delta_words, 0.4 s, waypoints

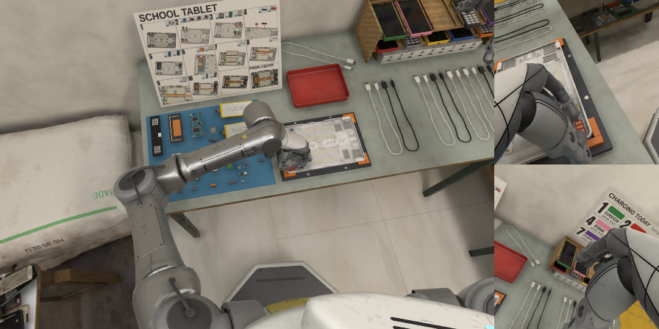R 430 490 460, 0 100 0, -6 0 100, 104, tips 9 -10 133, 25 112 135, 7 113 135, -11 113 131. L 127 936 350, -2 94 -33, -97 -10 -21, 9, tips 17 -32 123, 18 -69 124, 7 -47 77, -11 -43 69. Base. Camera 956, -1 93 36, 100 1 0

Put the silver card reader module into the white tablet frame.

R right 0 L up 8 tipaway 0 close 1t500501500i500500500m500500503r500500502 B500500500
